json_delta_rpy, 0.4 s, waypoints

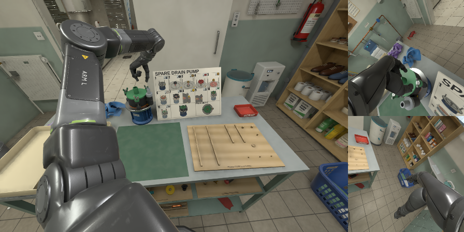R 376 -332 449, 0 0 -100, 100 0 0, 96, tips 15 -12 123, 21 106 124, 4 106 125, -13 107 122, -28 104 102. L 405 666 250, 0 0 -100, 52 -85 0, 24, tips 15 -19 124, 15 -74 125, 6 -43 74, -10 -40 66, -21 -39 59. Base. Head 45 40. Camera 64 61 561, 52 54 -66, 71 -71 -2

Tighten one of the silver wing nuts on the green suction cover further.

{"right": {"position": {"x": 0.8, "y": -0.2, "z": -0.3}, "rotation": {"roll": 0.1, "pitch": 0.2, "yaw": -0.1}}, "left": {"position": {"x": 14.5, "y": -8.7, "z": -23.8}, "rotation": {"roll": 0.0, "pitch": 0.1, "yaw": 17.1}, "thumb": {"thumb_x": -0.2, "thumb_y": 0.3, "thumb_z": 0.0}, "index": {"index_x": -0.1, "index_y": 0.2, "index_z": 0.0}, "middle": {"middle_x": 0.0, "middle_y": 0.0, "middle_z": -0.2}, "ring": {"ring_x": -0.1, "ring_y": 0.1, "ring_z": 0.0}, "little": {"little_x": 0.3, "little_y": 0.0, "little_z": 0.1}}, "base": {"forward": 0.3, "left": -0.3, "turn_left": 0.0}, "head": {"pan": -0.4, "tilt": -0.1}}
